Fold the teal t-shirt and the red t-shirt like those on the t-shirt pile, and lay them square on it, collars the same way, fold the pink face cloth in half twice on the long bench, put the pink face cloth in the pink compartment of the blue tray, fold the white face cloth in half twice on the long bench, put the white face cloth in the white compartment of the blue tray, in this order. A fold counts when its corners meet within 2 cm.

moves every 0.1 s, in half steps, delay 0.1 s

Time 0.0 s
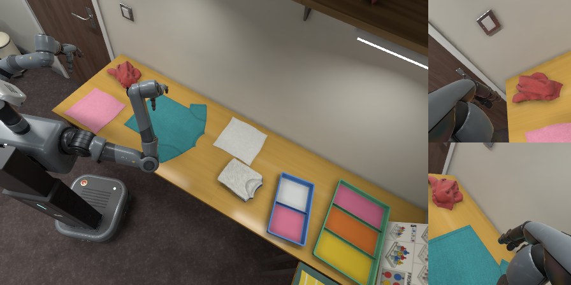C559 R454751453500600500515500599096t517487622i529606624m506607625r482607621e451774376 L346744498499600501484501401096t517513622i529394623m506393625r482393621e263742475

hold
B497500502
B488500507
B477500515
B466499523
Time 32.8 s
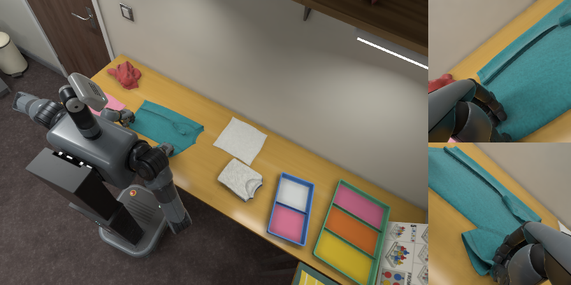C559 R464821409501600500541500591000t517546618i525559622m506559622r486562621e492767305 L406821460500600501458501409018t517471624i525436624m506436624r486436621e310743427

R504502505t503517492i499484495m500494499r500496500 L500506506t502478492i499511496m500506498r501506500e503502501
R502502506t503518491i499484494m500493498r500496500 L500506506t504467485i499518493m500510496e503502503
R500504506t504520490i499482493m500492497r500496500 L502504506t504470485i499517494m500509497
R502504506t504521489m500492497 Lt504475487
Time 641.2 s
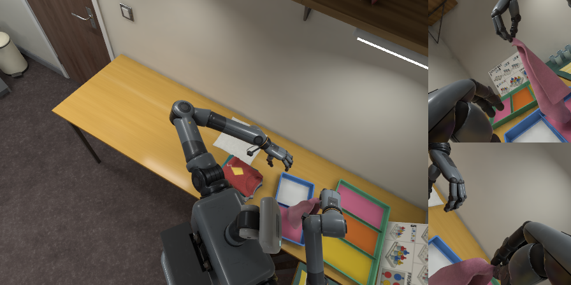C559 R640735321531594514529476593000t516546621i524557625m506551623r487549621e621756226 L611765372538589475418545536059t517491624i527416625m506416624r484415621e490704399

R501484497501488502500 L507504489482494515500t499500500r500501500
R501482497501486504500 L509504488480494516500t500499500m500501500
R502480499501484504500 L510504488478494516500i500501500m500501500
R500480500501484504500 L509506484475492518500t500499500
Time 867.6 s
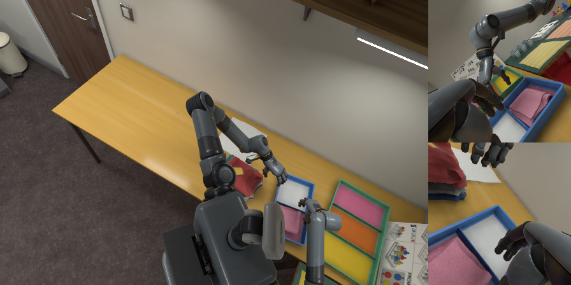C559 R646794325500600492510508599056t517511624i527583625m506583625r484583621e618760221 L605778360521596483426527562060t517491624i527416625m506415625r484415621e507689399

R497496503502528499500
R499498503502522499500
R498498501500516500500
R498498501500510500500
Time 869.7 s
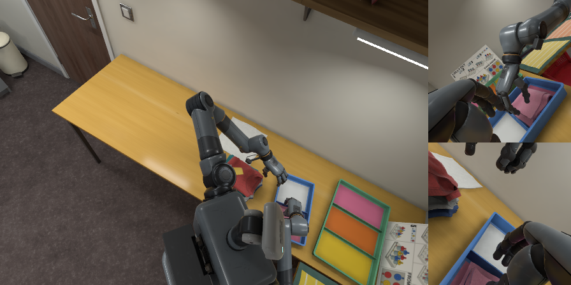C559 R629806332506599514534485593032t517522623i526570624m506571625r485571621e598773217 L605778360521596483426527562060t517491624i527416625m506415625r484415621e507689399

R499524498t500502500i500498500m500498500
R500524500t499494501i500504501m500501501
R500522500t500497501
R500520500
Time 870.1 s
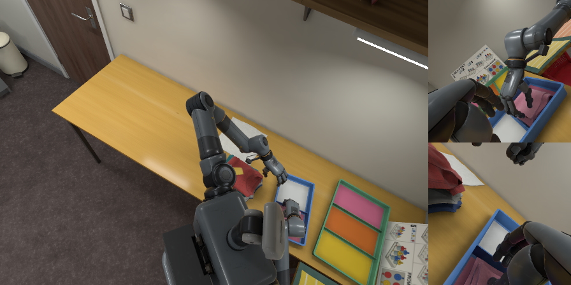C559 R629812332506599514534485593025t517526623i525567624m506569624r485571621e596774216 L605778360521596483426527562060t517491624i527416625m506415625r484415621e507689399

R500516500
R502510499t500502500i500498500m500498500r500498500
R502504499496500501500t500505499m500499500r501494500
R501502497492500503500t500503500i500499500m500498500r500498500
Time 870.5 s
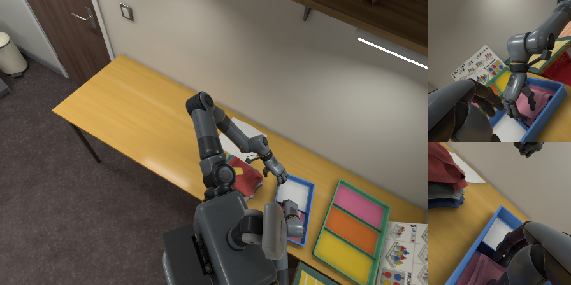C559 R629815332506599514534485593029t517524624i526569624m506569625r485570621e596775217 L605778360521596483426527562060t517491624i527416625m506415625r484415621e507689399

R499502498492500503500t500504499i500499500r500495500
R499502498492500503500t501513497i499493499m500496499
R499502496491500503500t500502500i500496500m500496500
R499502496491500503500t500500501i500497500m500496500r500497500
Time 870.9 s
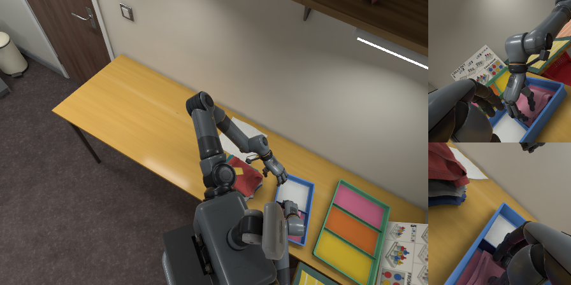C559 R629815332504600509534490594019t517531622i525566624m506567624r486564621e597774218 L605778360521596483426527562060t517491624i527416625m506415625r484415621e507689399

R499502496491500503500t499498502i500498501m500496501
R501500496491500503500t501508498i500495499m500498499r500496500
R498500494491500503500t502524491i499486495m500493497r500496500
R498502494492500503500t504535482i498479491m500489495r500495500
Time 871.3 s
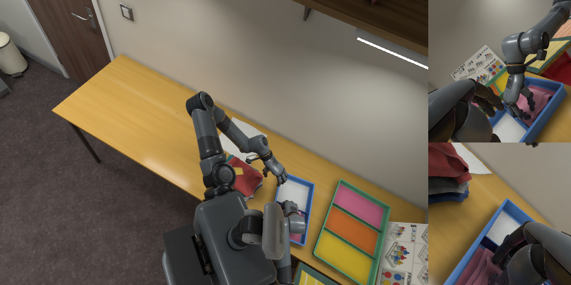C559 R629816331501600502534498594012t517534623i525562624m506562625r486561621e600773220 L605778360521596483426527562060t517491624i527416625m506415625r484415621e507689399

R498502494492500503500t504528486i499483493
R498504494492500503500
R499502496494500502500t504527486
Rt504527485i498481492m500490496r500498500
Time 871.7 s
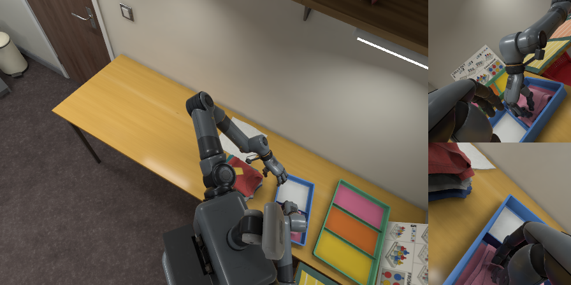C559 R628816329499600496534504594001t518542621i525558623m506559623r487557621e601773221 L605778360521596483426527562060t517491624i527416625m506415625r484415621e507689399

Rt504528485
hold
Ri498480492m500490496r500498500
Rm500489496
Rt504529484
R500498500i498479491
R500496500t505529484m500489495r500499499
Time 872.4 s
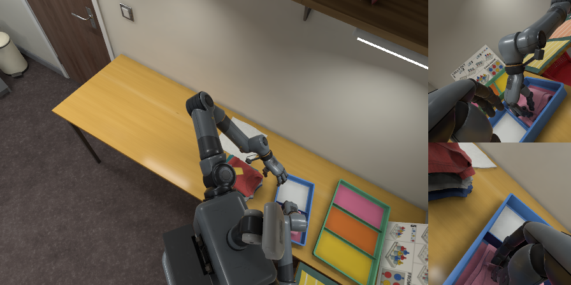C559 R628816329499600495534505594000t517542621i524558624m506558624r487554621e601773221 L605778360521596483426527562060t517491624i527416625m506415625r484415621e507689399

R501494502
R499492503r500499500
R501490504t505530484
R501490504
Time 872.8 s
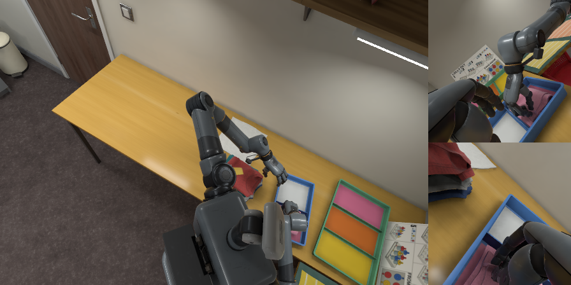C559 R628815329499600495534505594000t517542621i524557624m506558624r487553621e601772222 L605778360521596483426527562060t517491624i527416625m506415625r484415621e507689399

R501492504
R501494504502500499500m500489495r500499500
R502496506504500499500i498479490
R503498508504500499500m500488495
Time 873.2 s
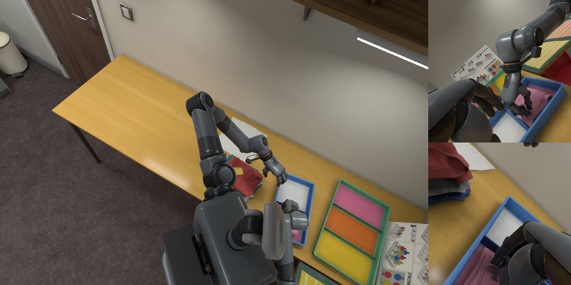C559 R628813330499600496534505594000t517542621i524558624m506558624r487552621e602772222 L605778360521596483426527562060t517491624i527416625m506415625r484415621e507689399

R503500509506500498500
R503500509506500498500
R503500508506500498500
R503498508508500497500
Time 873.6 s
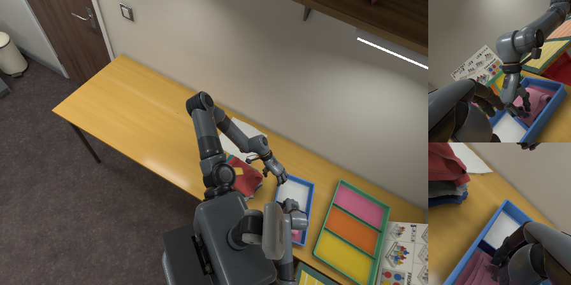C559 R629813332500600499534501594000t517542621i524558624m506558624r487552621e601773223 L605778360521596483426527562060t517491624i527416625m506415625r484415621e507689399

R503498508508500497500
R503500508506500498500
R502500506i498478490
R501500504502500499500
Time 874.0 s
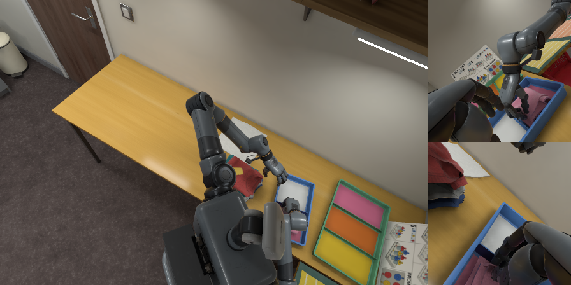C559 R630813334502600504534496594000t517542621i524558624m506558624r487552621e601773223 L605778360521596483426527562060t517491624i527416625m506415625r484415621e507689399

hold
Rt505531483
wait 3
R497502499
R497506497498500501500
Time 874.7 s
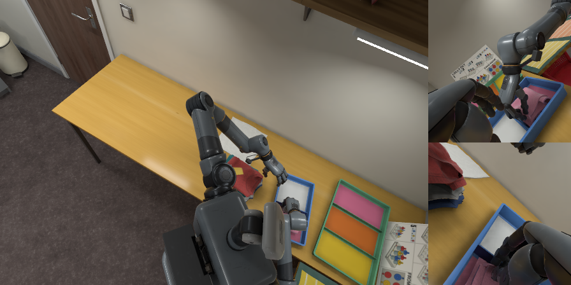C559 R630813334502600505534495594000t517542621i524557624m506558625r487552621e600773223 L605778360521596483426527562060t517491624i527416625m506415625r484415621e507689399

R498508494496500501500
R498508494496500501500
R501510496496500501500
R498510494496500501500
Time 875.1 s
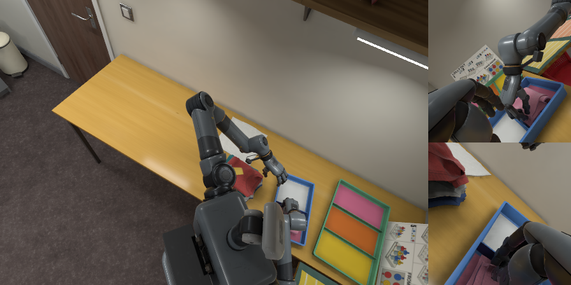C559 R629814334502600503534497594000t517542621i524557624m506558625r487552621e600773223 L605778360521596483426527562060t517491624i527416625m506415625r484415621e507689399

R498506494496500501500
R498504494
hold
R497502499504500499500t504523489i499483493m500491496r500501500
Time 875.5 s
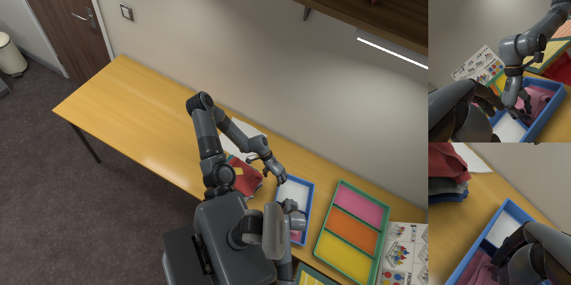C559 R629816332501600500534499594000t517542621i524557624m506558625r487552621e600773223 L605778360521596483426527562060t517491624i527416625m506415625r484415621e507689399

R498500501508500497500t501506498i499494498m500497499r500505500
R499500503511500496500t500494502i500501500m500501500r499507500
R501498502515500494500t500492502i500502500m500502500r499507500
R501498502517500494500t500490502i500504500m500503500r500505500
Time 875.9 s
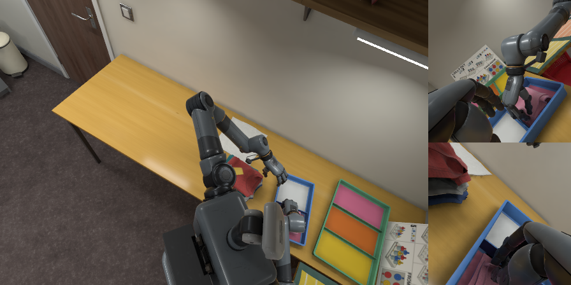C559 R629816333502600505534494594001t517540622i524558625m506558625r487556621e599774221 L605778360521596483426527562060t517491624i527416625m506415625r484415621e507689399

R501498502517500494500t500492501i500502500m500502500
R500498500519500493500t500491501i500504500m500503500r500504500
R502496499519500493500t500493500i500502500r500502500
R502498499519500493500t500491500i500504500m500504500r500504500
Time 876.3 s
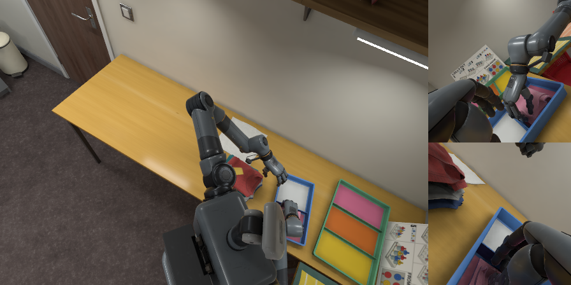C559 R629815334507598518533481592014t517531624i525561625m506561625r486561621e595775217 L605778360521596483426527562060t517491624i527416625m506415625r484415621e507689399

R500500500519500493500t500494500i500502500
R500500500517500494500t500492500i500505500m500505500r500505500
R501498502517500494500
R501498502515500494500t500492499i501506500m500506500r499506500
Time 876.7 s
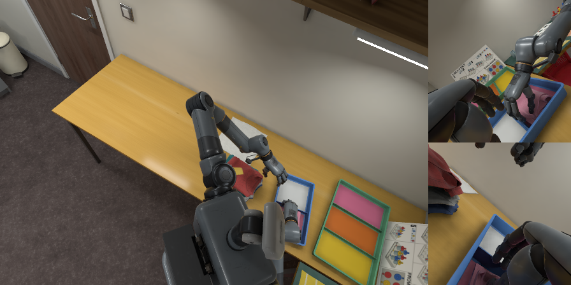C559 R630814334512594531532467589025t517524624i525565625m506566625r486566621e589777213 L605778360521596483426527562060t517491624i527416625m506415625r484415621e507689399

R501496502513500495500t500494500i500503500m500503500r500503500
R501498504509500497500t500493500i500504500m500505500r500505500
R501498504506500498500t500495500m500503500
R501500502504500499500
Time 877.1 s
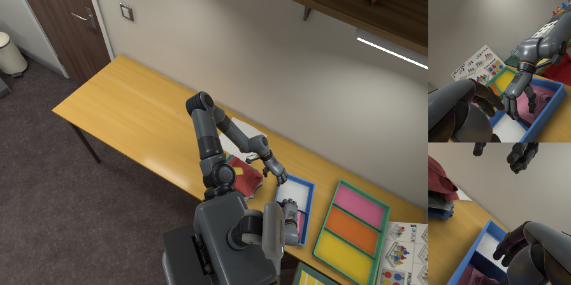C559 R630814335515591540531458585037t517518623i526571625m506571625r485571621e586778212 L605778360521596483426527562060t517491624i527416625m506415625r484415621e507689399

Rt500499500i500501500
Rt500500501
Rt500501501
Ri500499500m500499500r500498500
R500500500t500503500i500501500m500501500r500501500
R501498502498500501500t500501500i500503500m500502500r500502500
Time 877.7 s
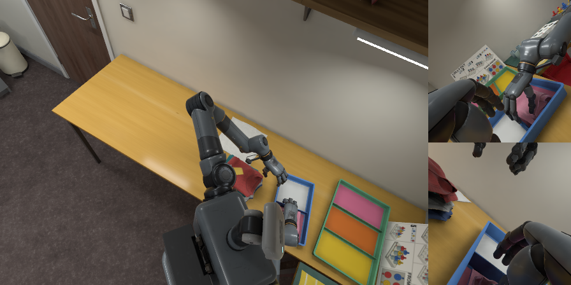C559 R630813335516590541530456585039t517517624i526573625m506573625r485573621e585778212 L605778360521596483426527562060t517491624i527416625m506415625r484415621e507689399

R501496504494500502500r500503500
R502492506494500502500t500498500i500503500m500503500r500503500
R502490506492500503500
R502490506492500503500t499497500i500502500m500502500r500502500
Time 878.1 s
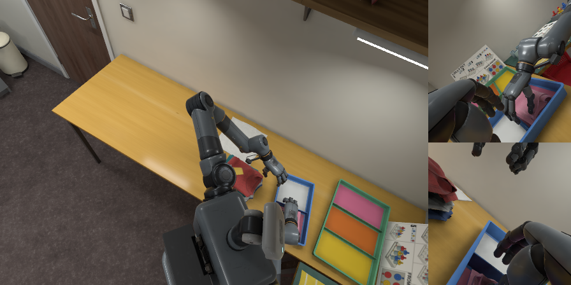C559 R630813336515591538531459586041t517518624i526576625m506575625r485576621e587777213 L605778360521596483426527562060t517491624i527416625m506415625r484415621e507689399

R504488505491500503500t500497500i500502500m500502500r500502500
R505484507489500504500t500498500i500502500m500502500r500502500
R507480506485500506500t500498500i500502500m500503500r500503500
R508478504485500506500i500502500e542484515
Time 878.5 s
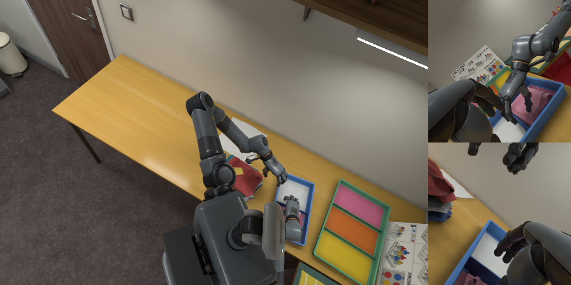C559 R631810337512594531532466589047t517515624i526578625m506578625r485578621e591776215 L605778360521596483426527562060t517491624i527416625m506415625r484415621e507689399

R509478501485500506500t500498500i500502500m500502500r500502500
R508478499485500506500t500498500i500502500m500502500r500502500
R508476497487500505500t500498500i500502500r500502500
R509474495487500505500t500498500i500502500m500502500r500502500
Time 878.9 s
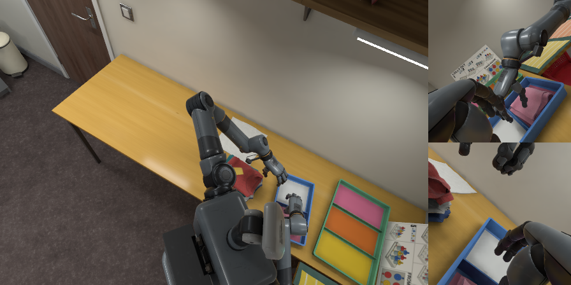C559 R632806337508597521533478592051t517513624i527580625m506581625r484581621e599773218 L605778360521596483426527562060t517491624i527416625m506415625r484415621e507689399

R513472489487500505500t500498500i500502500
R517472483489500504500t500498500i500502500m500502500r500502500
R521474482489500504500
R523474481489500504500t500498500i500502500m500502500r500502500
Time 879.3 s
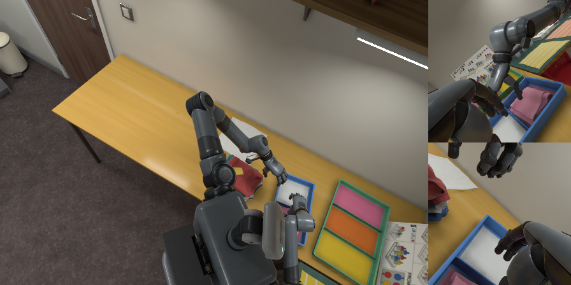C559 R635800334505599512534487593055t516511624i527583625m506583625r484583621e605770220 L605778360521596483426527562060t517491624i527416625m506415625r484415621e507689399

R525474480489500504500
R523476481491500503500
R517480483492500503500
R513484484492500503500
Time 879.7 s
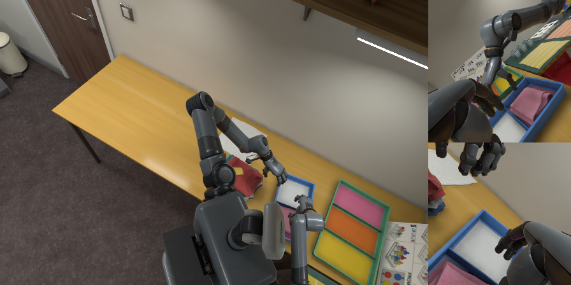C559 R640795330502600504534496594059t516509624i527584625m506584625r484584621e611766220 L605778360521596483426527562060t517491624i527416625m506415625r484415621e507689399

R509488488494500502500
R505494492
R504498494498500501500
hold
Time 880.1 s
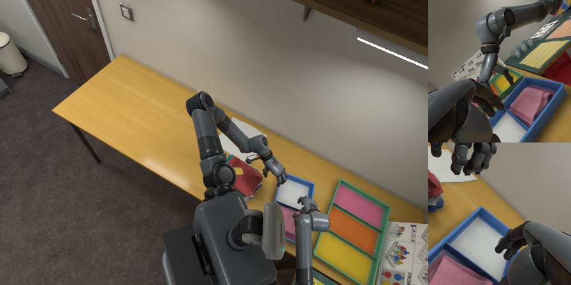C559 R642792327501600500534499594059t516509624i527584625m506584625r484584621e613764219 L605778360521596483426527562060t517491624i527416625m506415625r484415621e507689399

hold
hold
R499494496502502499500t500499500i500501500m500501500r500501500 L500500500503498501500r500501500
R499488492502506499500t500497500i500503500m500503500r500503500 L502500499503494501500t500499500i500501500m500502500r500502500
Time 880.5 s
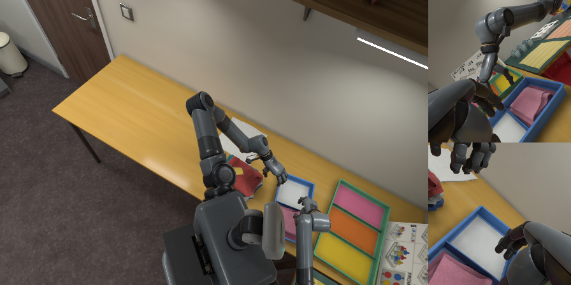C559 R642792327501600500534500594059t516509624i527584625m506585625r484584621e613764219 L605778360521596484426527562060t517491624i527416625m506415625r484415621e507689399

R502482487502512499500i500502500 L506496500501488502500t500495500i500502500
R502474482502516499500i500502500 L509492501501484502500t500499500i500501500m500502500r500502500
R501468474504520499500t501497500i500502500m500502500r500502500 L511490500503480503500t500495500i500503500m500502500r500502500
R502464470504522499500i500503500m500503500r500503500 L513490500503476503500t501487498i499508499m500505499r500503500
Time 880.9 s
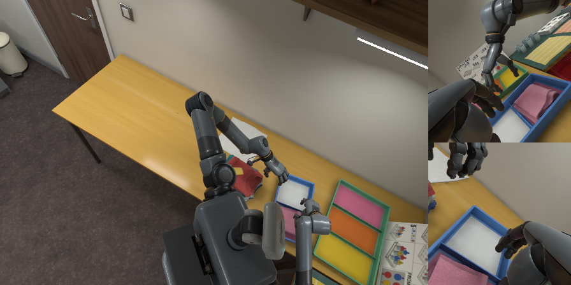C559 R642788324501600502543498590064t516506624i527587625m506587625r484587621e612765218 L607777361521597487420525555055t517489624i527417625m506417625r484417621e507689399

R504462469504524499500t500496500i500504500m500504500r500504500 L513492500501474504500t500499500i500501500m500501500
R504460469503526497500 L511492500501474504500t500491499i500506500m500505500r500503500
R504464471503522497500t500496500i500503500m500503500r500503500 L511492500501478504500t499504500i500499500m500502500
R503470473501520497500 L511494500501480504500
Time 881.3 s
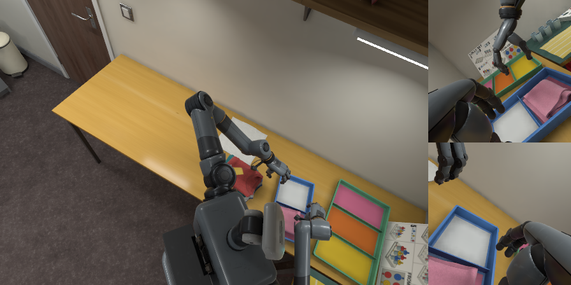C559 R643779317504600504559494581072t517503624i528591625m506591625r483591621e609766214 L610776361520598492411522539042t517481623i526423625m506421624r484420621e507688398

R501478478502514499500 L509496501501484504500i500498500
R500490489502508499500i500501500 Le511492500
L501498502
hold
